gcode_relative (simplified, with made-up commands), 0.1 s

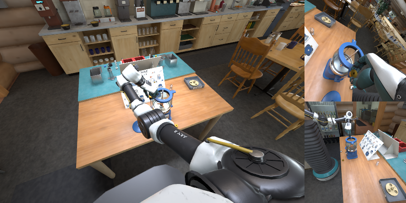R 563 -256 288, 1 1 -100, -37 -93 -1, 18, tips 14 29 124, 24 62 125, 5 61 125, -10 43 56, -22 42 51. Base. Head -25 48. Camera 63 -35 839, 61 -28 -74, -42 -91 0

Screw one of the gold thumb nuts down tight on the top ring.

G91 G1 X0.7 Y0.9 Z-1.1 A-0.1 B-0.4 C9.1 S4.4
M100 (thumb) -2.9 -8.0 2.0
M100 (index) 0.9 5.1 1.0
M100 (middle) 0.0 4.0 1.0
